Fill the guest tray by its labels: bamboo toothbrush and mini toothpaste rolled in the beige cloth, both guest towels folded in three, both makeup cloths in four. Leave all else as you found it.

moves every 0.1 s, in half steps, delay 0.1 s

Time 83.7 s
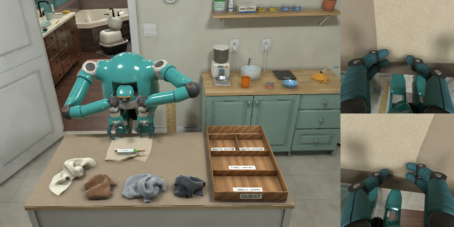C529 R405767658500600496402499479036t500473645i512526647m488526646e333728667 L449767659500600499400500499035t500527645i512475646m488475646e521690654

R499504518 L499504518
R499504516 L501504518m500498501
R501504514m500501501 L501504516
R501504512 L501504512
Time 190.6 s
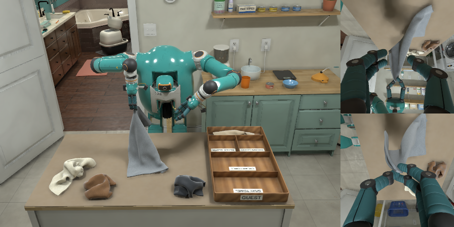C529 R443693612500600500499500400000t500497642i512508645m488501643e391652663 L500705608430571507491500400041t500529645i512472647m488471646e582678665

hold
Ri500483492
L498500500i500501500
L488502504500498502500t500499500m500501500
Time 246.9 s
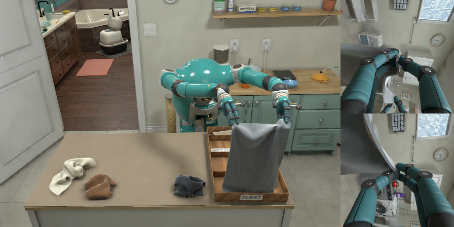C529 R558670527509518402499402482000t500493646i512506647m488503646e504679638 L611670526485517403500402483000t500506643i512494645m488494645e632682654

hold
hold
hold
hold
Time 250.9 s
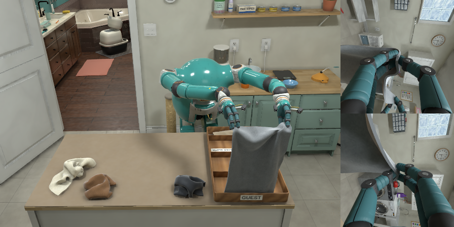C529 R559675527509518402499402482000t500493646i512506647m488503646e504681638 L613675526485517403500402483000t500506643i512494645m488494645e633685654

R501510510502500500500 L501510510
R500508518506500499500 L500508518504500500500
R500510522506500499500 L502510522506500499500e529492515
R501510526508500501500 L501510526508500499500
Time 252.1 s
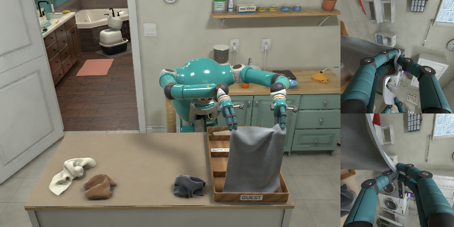C529 R560686543509538408498408462000t500493646i512506647m488503646e493683636 L613687541485538409500408462000t500506643i512494645m488494645e649684663

R499528524518500500500 L501528524518500500500
R501530524520500500500 L499530526520500498500
R502532522520500500500e500496500 L501532524520500498500
R502530522518500500500 L502530522518500500500
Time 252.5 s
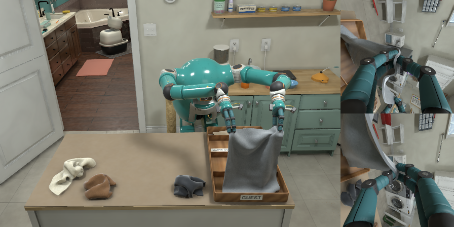C529 R560692548509549413498413451000t500493646i512506647m488503646e492683635 L614693547485549414499413451000t500506643i512494645m488494645e650683664

R500528520518502500500 L500530520518500500500
R500522516514500500500 L500522514514500500500
R499518512510500499500 L501518510510500499500
R499510506506500499500 L499510506506500501500
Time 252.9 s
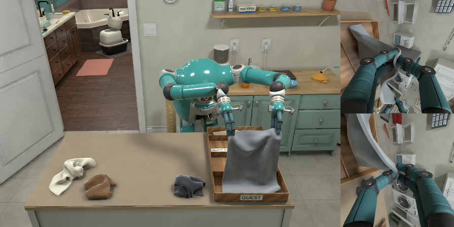C529 R560699552509559420498420440000t500493646i512506647m488503646e492684635 L614699551485559421499420440000t500506643i512494645m488494645e651684664

R500502502
hold
hold
hold
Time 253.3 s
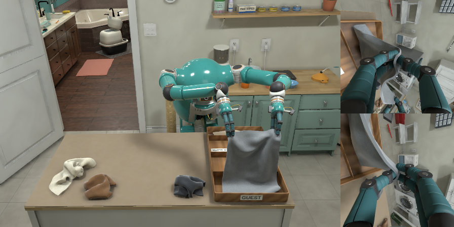C529 R560700553510562422497422438000t500493646i512506647m488503646e492684635 L614700552485561422499421438000t500506643i512494645m488494645e651684664

hold
hold
hold
hold
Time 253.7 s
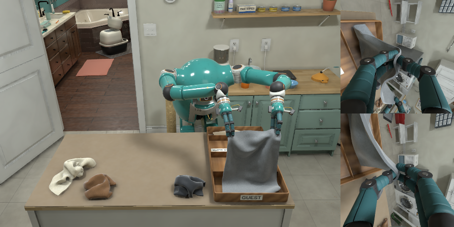C529 R560700553510561422497422438000t500493646i512506647m488503646e492684635 L614700552485561422499421438000t500506643i512494645m488494645e651684664

hold
hold
R500490500 L500490498
R500480498 L500480498
R498470496 L498470496
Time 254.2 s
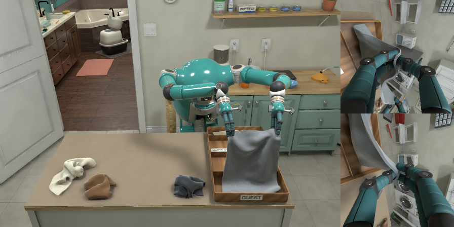C529 R560699553510561422497421438000t500493646i512506647m488503646e492684635 L614699551485561422499421438000t500506643i512494645m488494645e650683664

R498466496 L498466496
R499462494 L499460494
R499458494 L499458494
R498458496 L496458496
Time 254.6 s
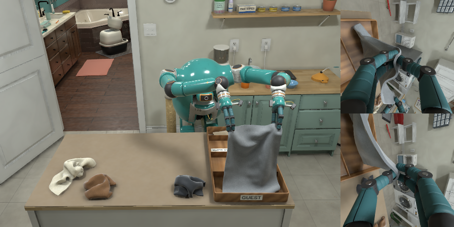C529 R559691552510562422497422438000t500493646i512506647m488503646e494680636 L614691550485561422499421438000t500506643i512494645m488494645e647680662

R498458496 L496458496
R498462496 L496462498
R498466498 L498466498
R500470502 L500468500
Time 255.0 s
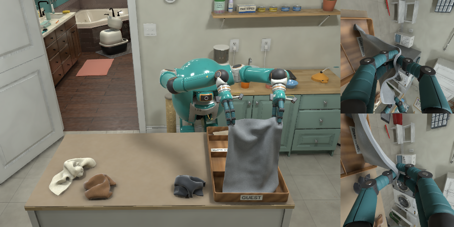C529 R559682551510562422497422438000t500493646i512506647m488503646e497675638 L613682550485561422499421438000t500506643i512494645m488494645e643676661

R502468504 L500470504
R501470506 L499470506
R499472506 L501472506
R499474506 L499474506
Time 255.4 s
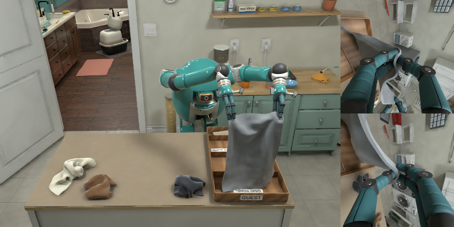C529 R559675552510561422497422438000t500493646i512506647m488503646e500671639 L613676550485561422499421438000t500506643i512494645m488494645e641672661

R501478506 L501476508
R501482506 L501482506
R501486506 L502486504
L500492502
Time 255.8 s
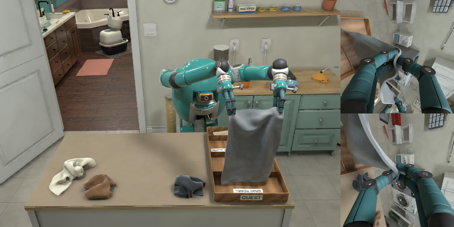C529 R559671553510561422497422438000t500493646i512506647m488503646e501668640 L613671552485561422499421438000t500506643i512494645m488494645e640670661

R500498500
hold
hold
hold
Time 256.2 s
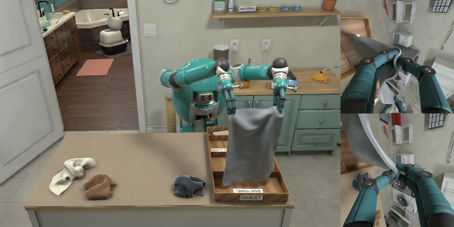C529 R559670553510561422497422438000t500493646i512506647m488503646e501668641 L613670552485561422499421438000t500506643i512494645m488494645e640669661

hold
hold
hold
hold
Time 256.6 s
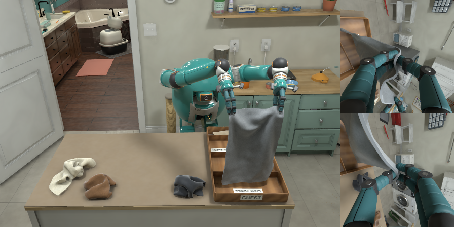C529 R559670553510561422497422438000t500493646i512506647m488503646e501668641 L613670552485561422499421438000t500506643i512494645m488494645e640669661

hold
hold
hold
hold
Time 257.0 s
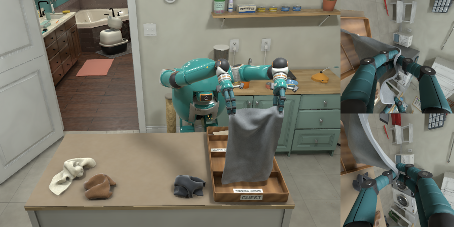C529 R559670553510561422497422438000t500493646i512506647m488503646e501668641 L613670552485561422499421438000t500506643i512494645m488494645e640669661

hold
hold
hold
hold
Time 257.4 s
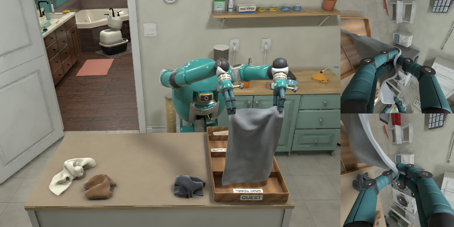C529 R559670553510561422497422438000t500493646i512506647m488503646e501668641 L613670552485561422499421438000t500506643i512494645m488494645e640669661

hold
hold
hold
hold
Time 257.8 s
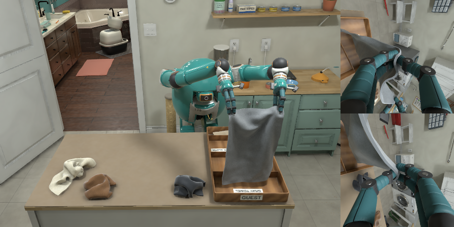C529 R559670553510561422497422438000t500493646i512506647m488503646e501668641 L613670552485561422499421438000t500506643i512494645m488494645e640669661

hold
hold
hold
hold
R499506508500502500500e490496499 L500506504500502500500
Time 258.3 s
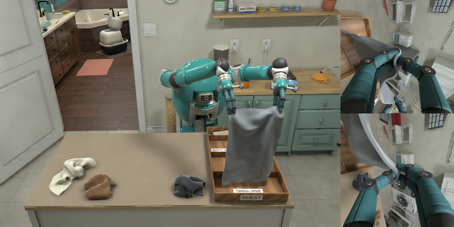C529 R559670553510561422497422438000t500493646i512506647m488503646e501668641 L613670552485561422499421438000t500506643i512494645m488494645e640669661

R500512514500504500500 L501512508500504500500
R500512518500506500500 L503512508500506500500
R502512520500506500500 L501512510500506500500
R502510520500506500500 L501510512500504500500
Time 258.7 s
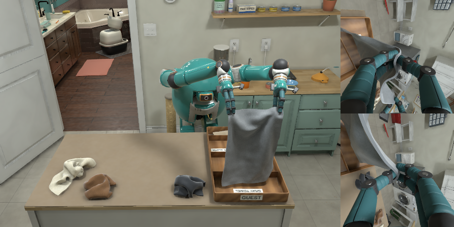C529 R559673556507561421495421438000t500493646i512506647m488503646e499668640 L613673553483561423497421438000t500506643i512494645m488494645e642671662

R500508520 L499506512500504500500
R500504520502504500500 L499502512500504500500
R500502518500504500500 L501504512500504500500
R502502516500502500500 L501504510
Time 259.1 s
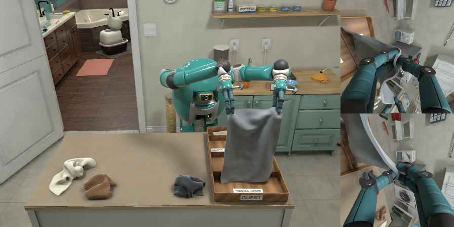C529 R559674561504562421493422438000t500493646i512506647m488503646e497669639 L613674556481561423495421439000t500506643i512494645m488494645e646672664

R501502510 L501502508500502500500
L500500504
hold
hold
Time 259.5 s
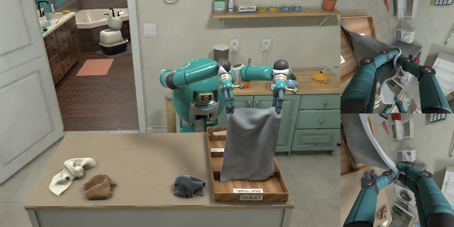C529 R559674563504561421493422438000t500493646i512506647m488503646e496669639 L613674558480561423494421439000t500506643i512494645m488494645e648673665

L500502500
R500502502
hold
R500504498500502500500 L500502500
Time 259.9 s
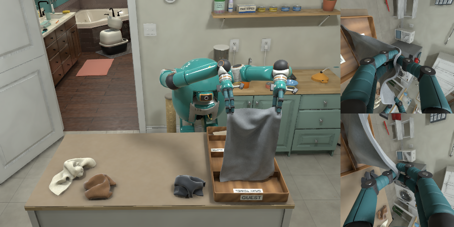C529 R559675563504562421493422438000t500493646i512506647m488503646e496669639 L613675558480561423494421439000t500506643i512494645m488494645e648673665

R500506498 L500506498
R500510498 L500510496
R500510496 L500512496
R500510496 L500510496
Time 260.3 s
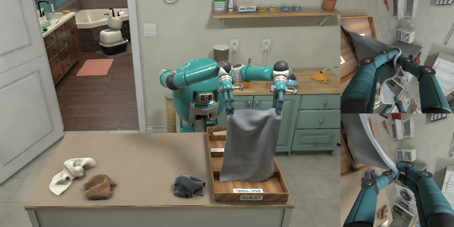C529 R560676562503562421492422438000t500493646i512506647m488503646e496670639 L613677557480561423494421439000t500506643i512494645m488494645e648674665

R500508496 L500508496
R499506492498498500500 L499506494
R500504486 L499504490498500500500
R498502480496498500500 L500502484496498502500
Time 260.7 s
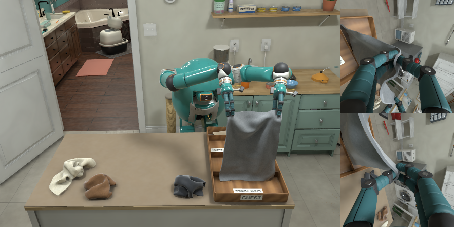C529 R559678560504561421493421439000t500493646i512506647m488503646e496671639 L613678555480561423494421439000t500506643i512494645m488494645e647674664

R498502478494498501500 L500502482494496501500
R499502474492498501500 L500502480492496501500
R499502472490496501500 L498502478490498501500
R497504470490496501500 L499504476490496501500
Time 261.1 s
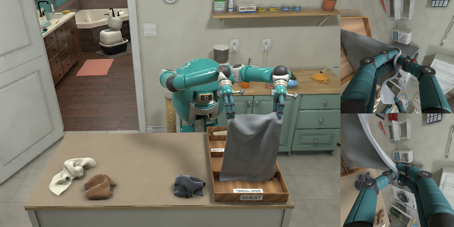C529 R559678555505557418494418443000t500493646i512506647m488503646e497672638 L613678551481557420496418443000t500506643i512494645m488494645e646675663

R497504470490496501500 L499504476490496501500
R499506470490496499500 L501506476490496501500
R499508470488498499500 L501508476490498501500
R499510470488498501500 L499510476488498501500
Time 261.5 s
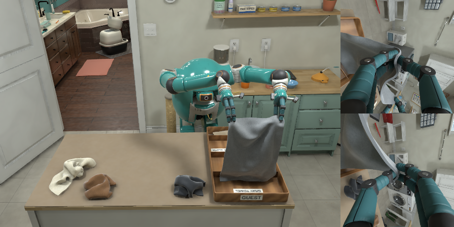C529 R559679548507551414496414449000t500493646i512506647m488503646e496675638 L613679546483551415498414449000t500506643i512494645m488494645e645677662

R497512470486498500500e492512497 L499512474486498500500
R497512472486498500500 L499512476486498500500
R499512474488496501500 L498512478486496500500
R500510480490496501500 L500510482488498499500
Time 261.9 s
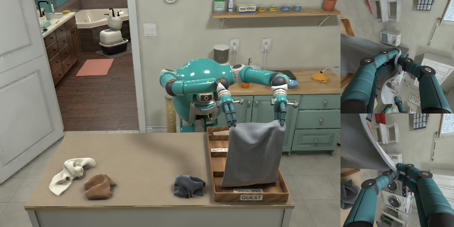C529 R559682541509541409497409459000t500493646i512506647m488503646e496679637 L613682540485541410500409459000t500506643i512494645m488494645e644682660

R500508484492498501500 L500508486492500499500
R501502492494500499500
L500500498
L502500500
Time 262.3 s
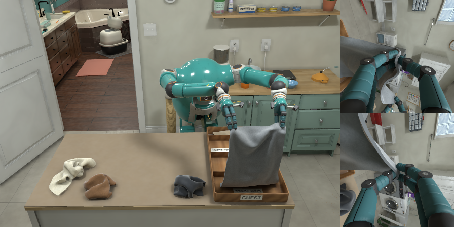C529 R559683539509537408498407462000t500493646i512506647m488503646e495680636 L613683538485537409499407462000t500506643i512494645m488494645e644683659

hold
hold
hold
hold
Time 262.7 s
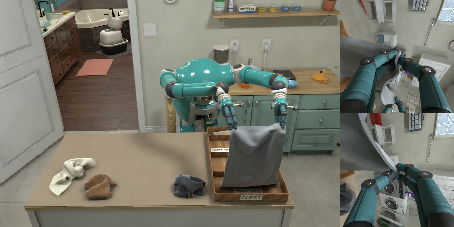C529 R559683539509537408498407462000t500493646i512506647m488503646e495680636 L613683538485537409499407462000t500506643i512494645m488494645e644683659

hold
hold
hold
hold
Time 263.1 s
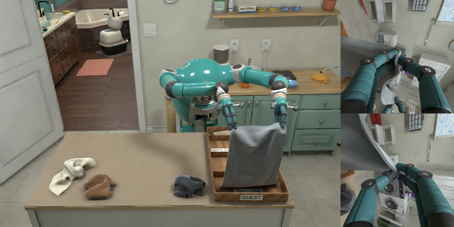C529 R559683539509537408498407462000t500493646i512506647m488503646e495680636 L613683538485538409499407462000t500506643i512494645m488494645e644683659

hold
hold
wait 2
R499508492498500502500 L499506492496500502500
R498516484494500501500 L500514484494500501500
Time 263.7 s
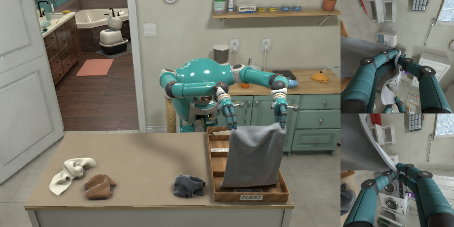C529 R559683539509537407498407463000t500493646i512506647m488503646e496681636 L613683537485536408500407463000t500506643i512494645m488494645e643684659

R501524476490500499500 L499524476492500499500e491512493
R501524472488500499500 L499526472488500499500
R501526472490500501500 L499526472488500501500
R501528474490500501500 L499526474490498501500
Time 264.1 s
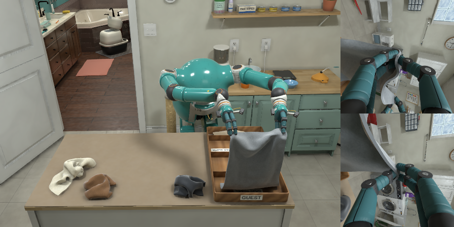C529 R559688533509530405498405470000t500493646i512506647m488503646e497685636 L613689531485529406499405470000t500506643i512494645m488494645e641687657

R499530476490500501500 L498528478492498501500
R498528480 L498530482494500501500
R500530484496500500500 L500530484494500499500
R500530486496500500500 L500530484496500500500
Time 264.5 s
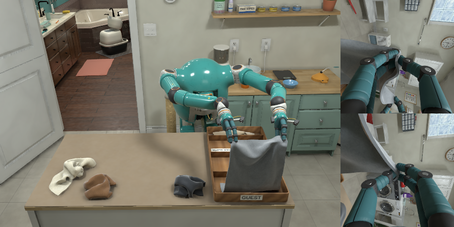C529 R558694528509525404498403474000t500493646i512506647m488503646e499689635 L612694527485525404500403475000t500506643i512494645m488494645e638691655

R500532486496500500500 L500532486
R501534488 L497532488498500502500
R499534490496500500500e506512501 L501534490496500500500
R501532494 L501534492496500500500
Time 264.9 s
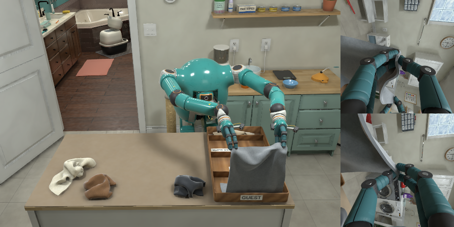C529 R558702525509522403498403477000t500493646i512506647m488503646e501694636 L612702524485523404500403477000t500506643i512494645m488494645e635696654

R500532500 L502532498
R500534504504500500500 L502534504502500500500
R499528512508500501500 L501530512508500501500
R500528522512500499500 L500528522514500500500
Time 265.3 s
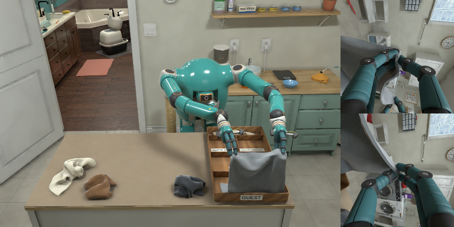C529 R558709526509525404498403475000t500493646i512506647m488503646e500697635 L612709525485524404500403475000t500506643i512494645m488494645e636699654

R501528532516500500500 L501528530518500498500
R500526536518500500500 L500528534518500500500
R502528536520500500500 L502528536518500500500
R502528534520500500500 L502528538518500500500
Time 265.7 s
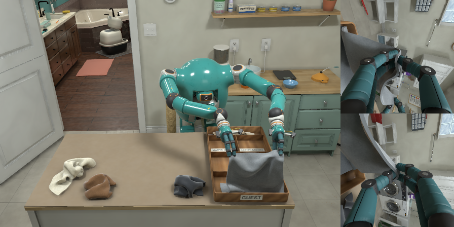C529 R558715533509535407498407464000t500493646i512506647m488503646e496697635 L613715531485535408500407464000t500506643i512494645m488494645e641699657

R503526532518500500500 L500526534518500500500
R499526532516500500500 L501526532516500500500
R499528532516500500500 L501526532516502500500
R501528532516500500500e488498499 L500528534516502500500
